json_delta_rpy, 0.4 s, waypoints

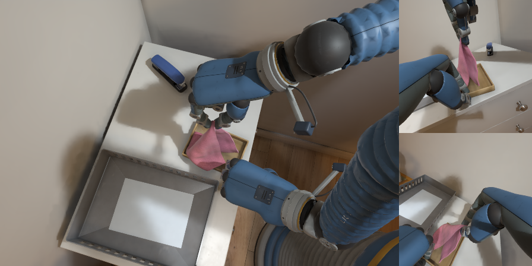R 661 271 181, -7 9 -99, 68 74 2, 0, tips 26 63 197, 31 89 199, 11 72 102, -18 69 91. L 539 252 31, 32 -4 -95, -72 -66 -21, 0, tips 26 -62 198, 30 -88 200, 11 -72 102, -19 -69 90. Camera 469 417 817, 27 -15 -95, -49 -87 0

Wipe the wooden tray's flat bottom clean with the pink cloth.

{"right": {"position": {"x": 47.9, "y": -7.3, "z": -50.7}, "rotation": {"roll": 2.7, "pitch": 0.1, "yaw": 3.6}, "thumb": {"thumb_x": 2.2, "thumb_y": 8.5, "thumb_z": -2.6}, "index": {"index_x": 1.0, "index_y": -7.7, "index_z": -2.6}, "middle": {"middle_x": 0.0, "middle_y": 0.1, "middle_z": 0.0}, "ring": {"ring_x": 0.0, "ring_y": 0.0, "ring_z": -0.1}}, "left": {"position": {"x": -0.1, "y": -0.8, "z": 0.1}, "rotation": {"roll": 0.1, "pitch": -0.1, "yaw": 0.0}, "thumb": {"thumb_x": 1.1, "thumb_y": -8.6, "thumb_z": -2.6}, "index": {"index_x": 1.0, "index_y": 7.8, "index_z": -2.0}, "middle": {"middle_x": 0.0, "middle_y": 0.0, "middle_z": -0.2}, "ring": {"ring_x": 0.0, "ring_y": -0.1, "ring_z": -0.1}}}
